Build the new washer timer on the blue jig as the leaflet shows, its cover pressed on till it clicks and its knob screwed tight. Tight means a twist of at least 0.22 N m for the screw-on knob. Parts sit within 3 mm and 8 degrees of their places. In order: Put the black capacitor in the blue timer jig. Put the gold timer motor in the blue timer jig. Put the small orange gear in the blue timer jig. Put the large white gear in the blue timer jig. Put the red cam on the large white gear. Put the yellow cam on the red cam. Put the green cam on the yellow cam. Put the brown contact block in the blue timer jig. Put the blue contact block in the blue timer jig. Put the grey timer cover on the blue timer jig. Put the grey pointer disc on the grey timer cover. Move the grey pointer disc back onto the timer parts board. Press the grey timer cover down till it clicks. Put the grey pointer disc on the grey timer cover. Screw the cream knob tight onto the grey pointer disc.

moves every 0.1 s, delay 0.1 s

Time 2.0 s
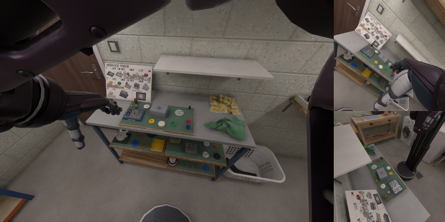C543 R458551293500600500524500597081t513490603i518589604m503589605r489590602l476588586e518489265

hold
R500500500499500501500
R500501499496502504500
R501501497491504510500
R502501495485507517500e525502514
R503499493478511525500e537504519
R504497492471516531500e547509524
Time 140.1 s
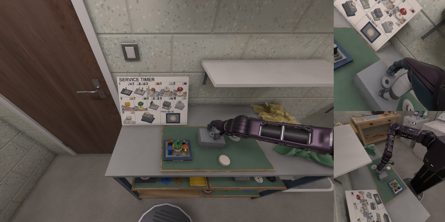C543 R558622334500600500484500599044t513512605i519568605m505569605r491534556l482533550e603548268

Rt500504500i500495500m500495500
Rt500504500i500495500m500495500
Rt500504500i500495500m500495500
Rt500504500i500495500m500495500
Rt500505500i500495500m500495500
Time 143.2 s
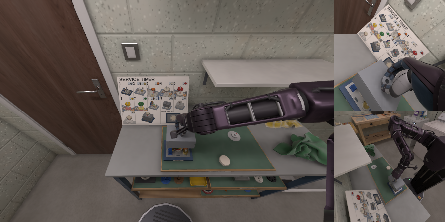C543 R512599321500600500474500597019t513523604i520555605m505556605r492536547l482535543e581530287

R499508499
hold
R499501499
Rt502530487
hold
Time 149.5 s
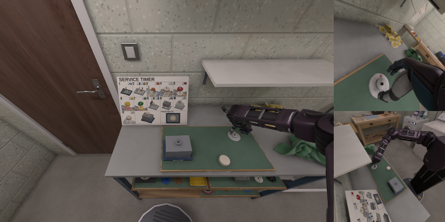C543 R596629342500600500598500520052t512507605i520572605m505572605r492534555l482533550e592550282

hold
R499499500
R500501500t500504500i500497500m500498500
R500505499t501513499i500493500m500494499r500500498l500500499
R501510498t500506500i500496501m500497500r500499500l500499500
R501515498t500498500i500501500m501501500l500500501e498508502
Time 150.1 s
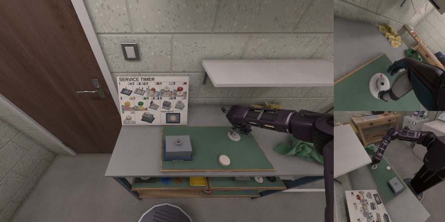C543 R596630342500600500598500520046t513511605i520569605m505570605r492534555l482533549e592550282

R500515498r500500501l500500501e497507503
R499510499
R499504499
hold
hold
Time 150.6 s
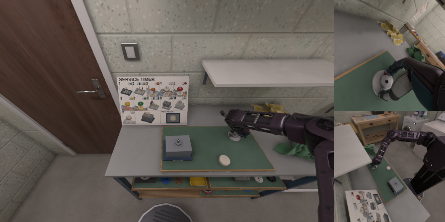C543 R596635342500600500598500520048t513509605i520570605m506570605r492534556l482533550e591553283

hold
Rm499500500
R499500500
hold
hold
R499500499
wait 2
Rt500505500i500495500m500495500
hold
Ri500495500
Rt500505500i500495500m500495500
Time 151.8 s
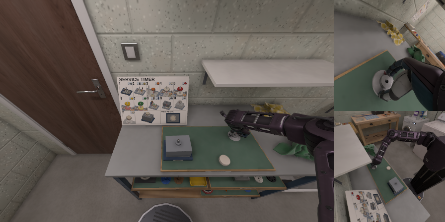C543 R596636342500600500598500520044t513510605i520566605m505567605r492534556l482533550e591553283

Ri500495500m500495500
Rt500505500i500495500
Ri500496500m500495500
Rt500505500i500496500m500496500
R499501499t500505500i500495500m500496500
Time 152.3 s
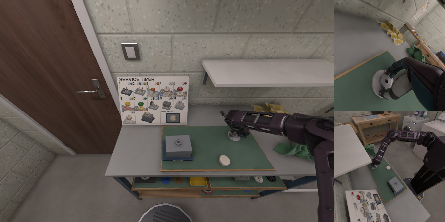C543 R596636342500600500598500520035t513514605i520560605m505561605r492534556l482533550e591553283

R499502499t500506500i500501500m501495500
R499503499t500506500m501500500
Rt500507500m500501500
R499503500
Rt500508499
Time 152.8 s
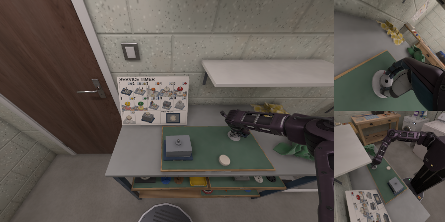C543 R597635342500600500598500520029t513518605i520560605m506559605r492534556l482533550e591553284

Rt500508499
Rt500504499i500499500m500499500
Rt501512497i499495499m500494498r500500499l500500499
Rt502521494i499491498m500490497r500500497l500500498
Rt503527491i499488497m500488495
Rl501500498
Rr500500498l501500498
Rr500500498
Rr500500498l500500498
R500500500
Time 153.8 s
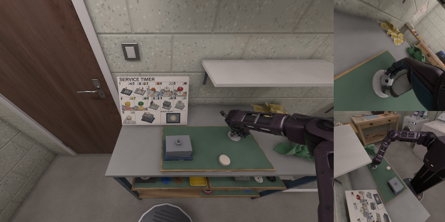C543 R596636342500600500598500520024t512521605i520559605m505558605r492534551l483533546e591553284

R500494500r500500498l500500498
R496483499500497499500
R489468497501493499500t503521493i498491498m499491497r500500498l500501498
R476456494501484500500t502518495i499493499m500492498e510468487
R462449490500474500500r499501499e511460482
R446449486499462500500t502520494i499491498m500491497l500501499
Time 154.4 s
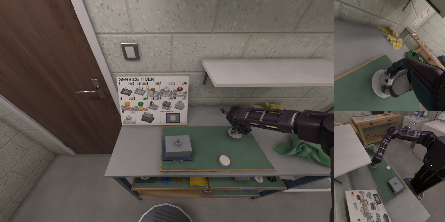C544 R593626341500600501596500529025t513522605i520559605m505558605r492534549l482534544e593546280

R433451483499453500500t502522493i498489497m499489496r500501499
R425459481499447500500t502524491i498487496m499488495r500501499
R421471480500444500500t502524492r500501499
R421484480500443500500i499488497e501495496
R420493480499443501500m500489496r500501499e496499504
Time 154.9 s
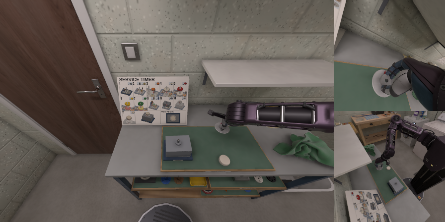C543 R563605334501600500551499586024t513522605i520559605m505558605r492535547l482535543e597532273

R421497481499443501500e490498511
R421499481499443501500e483494517
R425500482500442501500e477490520
R434501483500442501500e472486520
R452501487499448501500e476485515
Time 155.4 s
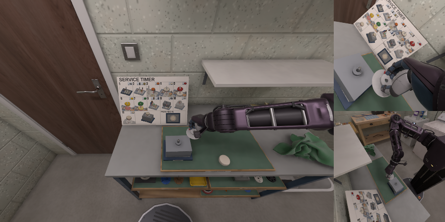C543 R527604325501600500461500592024t513522605i520559605m505558605r492536547l482535543e591530278

R470500492499457501500e478483510
R484499497500466501500e487493507
R489499500501470501500e502516506
R491500500501467500500e518549506
R496500499500460500500e518565507
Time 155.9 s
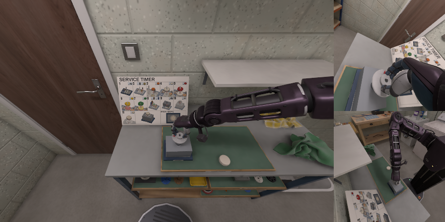C543 R513604322501600500412501547024t513522605i520559605m505558605r492536547l482535543e583526283

R500500499499453501500e507558509
R499500499499448501500
R497500499500445501500e477525520
R497500499501444500500e466510524
R498499499500446500500e461493523
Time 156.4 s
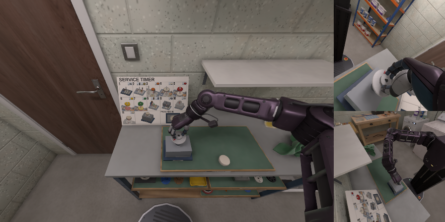C543 R512604321500600500404500473024t513522605i520559605m505558605r492536547l482535543e583549289

R498499499500452499500t501523492e459485521
R499500500500461499500e462478516
R499503500501473499500e471480510
R500505500501484499500t501522493m500490497e480485506
R500508499501492499500t501516495i498491498m500493498e489493503
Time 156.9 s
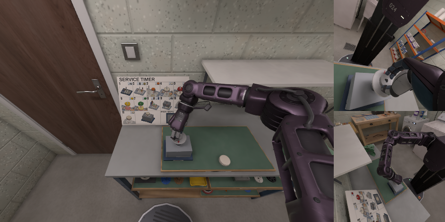C543 R512604321499600499442499419024t512522605i520559605m505558605r492536547l482535543e567543298

R500509499
R499507499m500492497
hold
R499501499
hold
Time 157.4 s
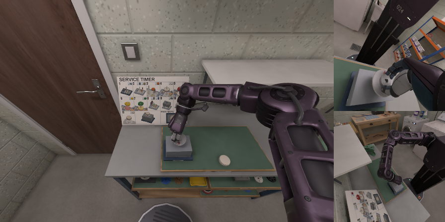C543 R512607321500600500451500413025t512522604i520560605m505558605r492536547l482535543e564542299

R499500499
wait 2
R499501499500499500500
R499502498500497499500
R499504498500496499500
R499505499
R499506500
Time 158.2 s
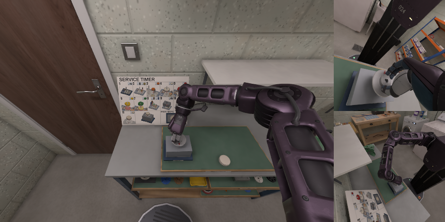C543 R512609321501600500454501411025t512522604i520560605m505558605r492536547l482535543e563543299

R499506500
R499506499
R499506499
R499506499
R500506499
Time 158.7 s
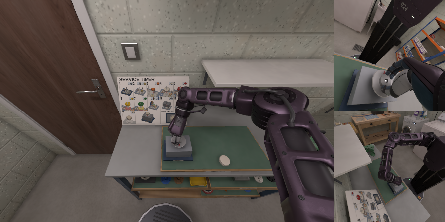C543 R512612321501600500454501411025t512522604i520560605m505558605r492536547l482535543e563545299

R500506499
R499506499e498502501
R499506499e498502501
Re498500501
hold
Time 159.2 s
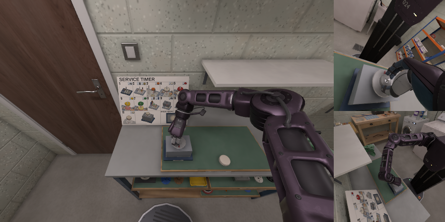C543 R512614321501600500454501411025t512522604i520559605m505558605r492536547l482535543e562547300

Rt502519494i499490497m500491497
Rt502517496i499491498m500493498
hold
R499498499t502517495
R499495499
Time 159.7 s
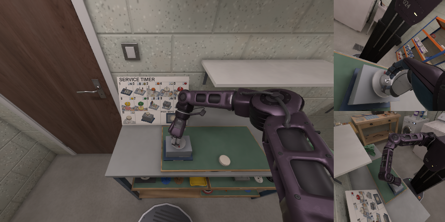C543 R512615321501600500454501411025t512522605i520559605m505558605r492536547l482535543e562547300

R499490499
R499486499
R499484499
R499484499e500487498
R499486499e497488500
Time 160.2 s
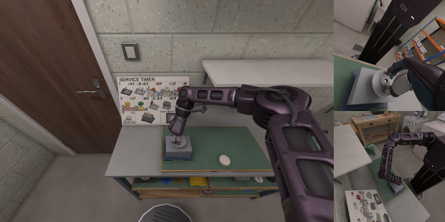C543 R512610321501600500454501411025t512522605i520560605m505558605r492536547l482535543e563544299

R499488500e498489499
R500488499499502500500e501491498
R502485499500504500500
R507477497500508500500
R512466496500513500500
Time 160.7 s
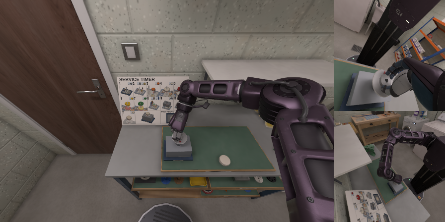C544 R513603321501600500451500413025t512522605i520560605m505558605r492536547l482535543e563539298

R517465495500519500500e528476481
R521472494500524500500e533478477
R523486494500527500500e535486476
R524499493500528500500t502517495i499490497m500492497
R525513493500527500500t502520494i499489497m500490497e538511477
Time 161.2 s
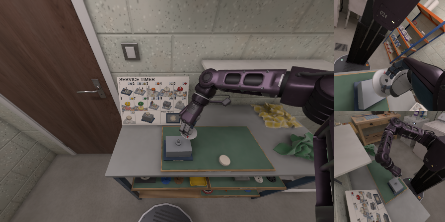C543 R522591319501600500424501435025t512522605i520560605m505558605r492536547l482535543e577530289

R525523493500527500500t502522493i499488497e539520476
R525530494500527501500t502523492i498487496m500489496e537526476
R524533494500527501500e532522475
R524536493500528500500e530524474
R524536493500527500500t502521493i499489497m500491497
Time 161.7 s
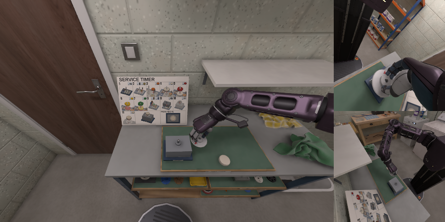C543 R534604316500600500403500475024t512522605i519559605m505558605r492536547l482535543e594538278

R522536493500525500500t503523492i499488496m500490496
R519536494500522500500
R514536496500517500500
R509536498501511499500t502523492i498488497e504514496
R505535498501506499500e501514500
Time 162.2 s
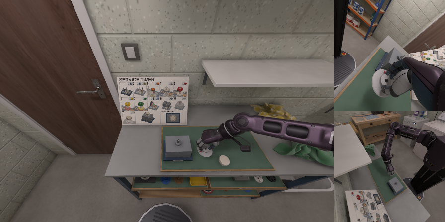C543 R544622314499600499401500511024t512522605i520559604m505558605r492536547l482535543e603547268

R501532499e497515506
R500526499t502520494i499489497m500491497
R499518500500500500500t501516496i499491498m500493498
R499511499t501519495i499489498m500492498
R498506500t501516495i499491498m500493498
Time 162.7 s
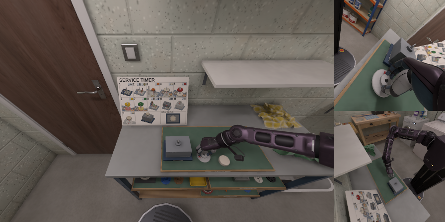C543 R545635313500600499401500515025t512522605i520559605m505558605r492536547l482535543e602554270

R499503500t501517495
hold
hold
Rt502516496
R499499499t501508498i499496499m500496499
Rt500499500i500501500m500501500
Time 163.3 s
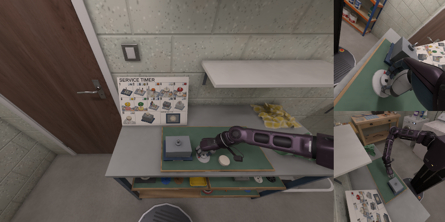C543 R545636314500600500401500515025t512522605i520559605m505558605r492536547l482535543e602556270

Rt500498500i500502500m500503500
R499499500t500496500i500504500m500505500
Rt500487500i500512500m500511500r500500501l500500501
R499498500t501486500i500512500m500511500r500499503l500499503
R499494499t501490500i500507500r500498506l501498504
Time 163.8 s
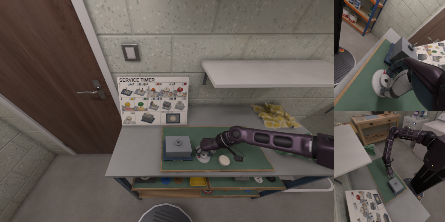C543 R545636314500600500401500515041t512513605i520568605m505566606r492536547l482535543e602555270

R499487499r500499504l500498504
R498474499l500500503
R498461500r500500502l500500503e506484490
R495450501500501500500t500501500l500500501
R489446502500502500500l500500501
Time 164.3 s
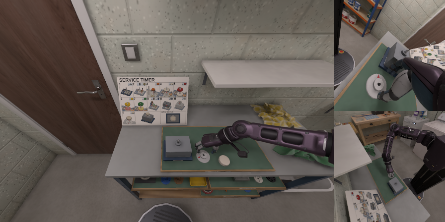C543 R545627314500600500401500515053t513506605i520572605m505572605r492534552l482533548e604551268

R477451504500505500500r500500502l500500501
R464461507500508500500e485469514
R450476510500511500500e473467527
R442487513500513500500
R443495512500512500500e459474536
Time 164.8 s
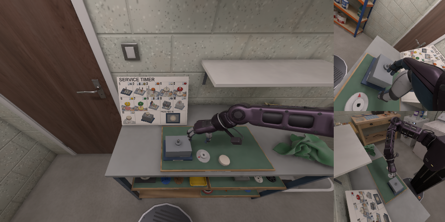C543 R530606317500600500404500527052t513507605i520572605m505572605r492534555l482533550e599537271

R451500509500511500500e463484530
R466508506500508501500e474497522
R478514503500505501500e484507516
R490516502e493512510
R495514501e498512506
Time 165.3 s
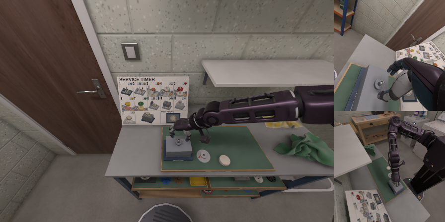C543 R512608321500600499408500540052t513507605i520572605m505572605r492534555l482533550e584530284

R498509500e502509502
Re500503501
hold
hold
hold
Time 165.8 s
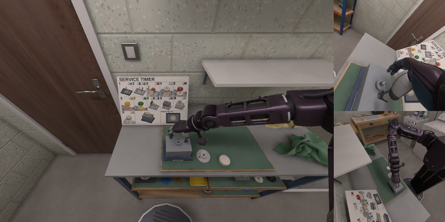C543 R512611321500600500408500540052t513507605i520572605m505572605r492534555l482533550e584533286

hold
R500504499t500503500i500495500m500495500e502505500
R500508499e503511501
R500513499t500503500e504518502
R499515500t500501500e502516503
R499513500501500500500t500509499i500495500m500495499r500500499l501500499e501511502
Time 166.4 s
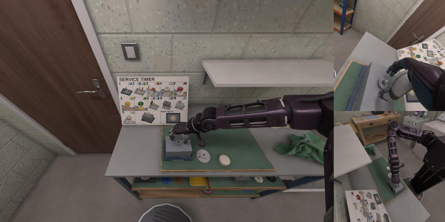C543 R512615321500600499408500540045t513510605i520567605m505567605r492534555l482533550e585537286

R499508500t500503499i500498500m500498499r500500501l501500500
Rt499500500i500501500m500501500
Rt500497500l500500501
hold
Rt500499500
hold
Rt500505500i500495500m500495500
hold
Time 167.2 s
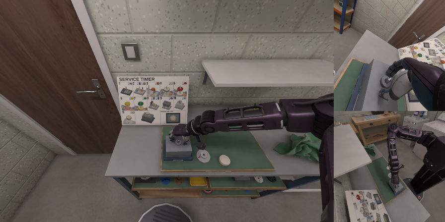C543 R512618321500600500408500540043t513512604i520567605m505567605r492534556l482533550e585540287

Rt500505500i500495500m500495500
Rt500504500i500495500m500495500
Rt500504500i500495500m500495500
Rt500504500i500495500m500495500
Rt500504500i500495500m500495500
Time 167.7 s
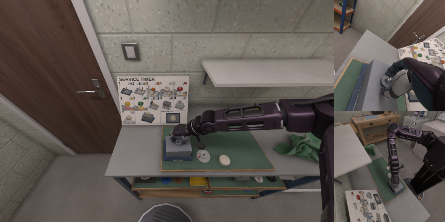C543 R512618321500600500408500540029t513518605i520559605m505559605r492534556l482533550e585540287

Rt500504500i500495500m500495500
Rt499500500i499500500m500495500
Rt500507499i499497499m500497499r500500499l500500499
Rt502519494i499491497m500492496r500500497l500500498
Rt503530488i498485495m499487493
Rt504531487i498484495m499486493l501500498
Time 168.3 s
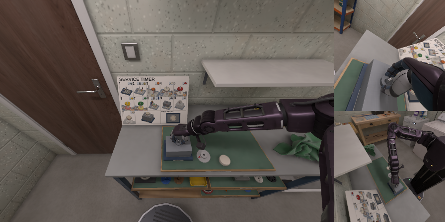C543 R512618321500600500408500540022t513521605i520556605m505555605r492534555l482533549e585540287

Rt504531487i498482494m499485493r500500498l501500498
Rt504530487r500500498
Rr500500498l500500498
Rr500500498l500500498
hold
R498501498r500500498l500500498
R498503498
R498504499
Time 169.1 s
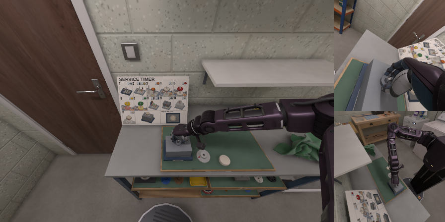C543 R512618321500600500408500540019t513523604i521556605m504553605r492534550l482533545e585540287

R499505499m501487494r499501498l500501499
R499505499
hold
R499505498
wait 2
R499502498
R499499498
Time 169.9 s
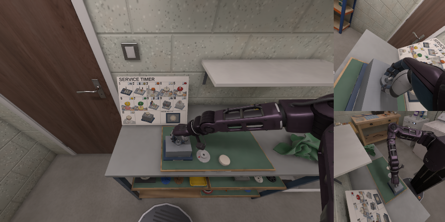C543 R512618322500600501408499540019t513523604i521555605m504553604r491535548l482534543e584540287

R498497498
R498496498
hold
hold
R498499498t503524491i497486495m500490496r500501499l500501500
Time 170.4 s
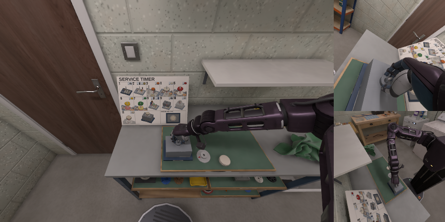C544 R512617321500600500408500540019t513523604i521556605m505554605r491535548l482534543e585540286

R498500498t501508498i499495499m500496499r500501500l500501500
Rt500499500i500501500m500501500r500499500l500499500
Rt500497500i500503500m500503500r500499500l500499500
Rt500496500i500505500m500505500
R499500499t500484499i500517499m500517499r500500503l500500501
Rt500485500i499514500m501516500l501499504
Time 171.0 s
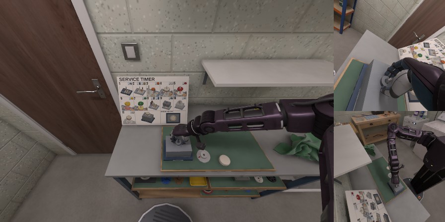C543 R512618321500600500408500540028t513519604i521560606m504558605r491534548l482534543e585540287

R499499500t500490500i499509500m501511500r500501505
R499494500r500500505
R499487499
R502476498500501500500t500501500r500499503l500500501
R506467497500502500500l500500501
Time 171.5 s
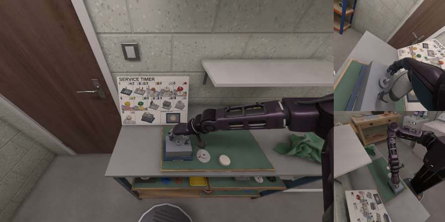C543 R512615321500600500408500540053t513506604i520572606m505572605r492534554l482533547e585539286

R514467496500505500500l500500501e514479481
R523474494500507499500l500500501e520483476
R534488491500510499500l500500502e526492471
R541500489500511500500e533509466
R546514489500513500500e535521464
